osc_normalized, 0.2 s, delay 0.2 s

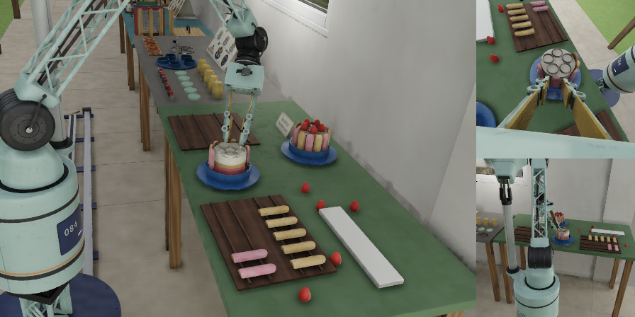R 556 317 97, 3 -61 -79, -100 -6 0, 35. Base. Camera 837 -995 743, -17 86 -47, 97 23 7

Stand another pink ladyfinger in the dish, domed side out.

[0.002, 0.059, 0.102, 0.000, 0.007, 0.021, 0.61, 0.000, 0.000, 0.000]
